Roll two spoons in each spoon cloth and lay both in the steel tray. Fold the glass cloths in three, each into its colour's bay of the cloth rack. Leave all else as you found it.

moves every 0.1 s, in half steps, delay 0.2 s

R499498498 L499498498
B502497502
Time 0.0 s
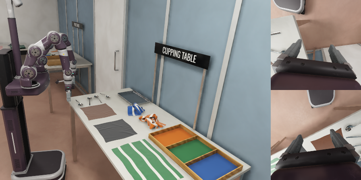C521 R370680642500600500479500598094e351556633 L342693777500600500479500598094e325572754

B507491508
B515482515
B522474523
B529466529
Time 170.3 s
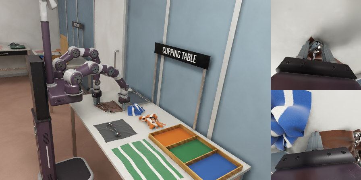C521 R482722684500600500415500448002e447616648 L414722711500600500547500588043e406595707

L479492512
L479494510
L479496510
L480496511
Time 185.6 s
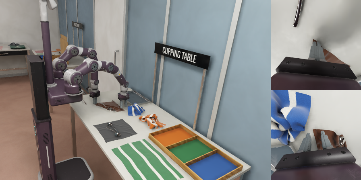C521 R479711684500600500415500448045e445605647 L410723713500600500562500578002e402596708

R433490502499486502500
R433496502499486502511
R433502502499486502500
R436508501500486500500
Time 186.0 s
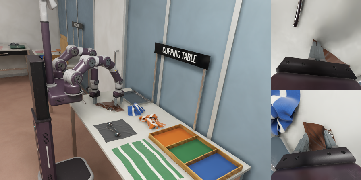C521 R464708684500600500421500438064e438597649 L410723713500600500563500578002e402596708

R447518499500490500500
R461524497
R475524497
R485520497
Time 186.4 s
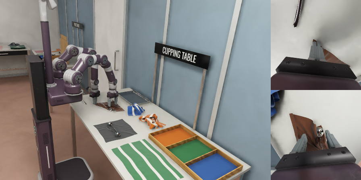C521 R453713684500600500425500434064e433597652 L410723713500600500563500578002e402596708

R492512497
hold
hold
hold
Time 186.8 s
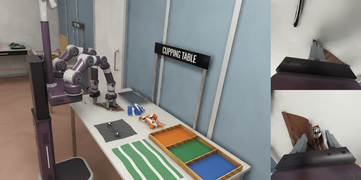C521 R452715684500600500425500434064e432599652 L410723713500600500563500578002e402596708

R496498502504500505494
R493498507510498510482
R489498512517498514500
R482498515521498519487
R481500516522498520500
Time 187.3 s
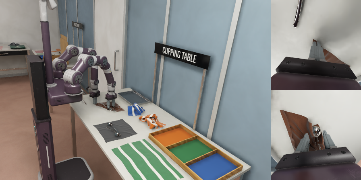C521 R451715685495600505426499433046e434599651 L410723713500600500563500578002e402596708

R482500515522498520488
R484498516523498519500
R483498517523498519495
R485506514517498514500
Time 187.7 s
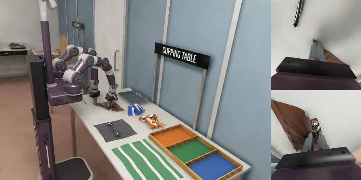C521 R447715689480596520427499432021e437602647 L410723713500600500563500578002e402596708

R490514508510500510500
R495518504507500505500
R497518500
R498514499
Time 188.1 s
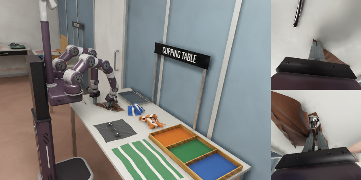C521 R444717692471591530427499431016e438607645 L410723713500600500563500578002e402596708

R500510497
R498504499500500500497
R498500499500500500509
hold
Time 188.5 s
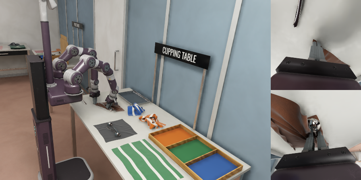C521 R444721692471591531427500431016e438609645 L410723713500600500563500578002e402596708

hold
hold
hold
R498498499500500500497
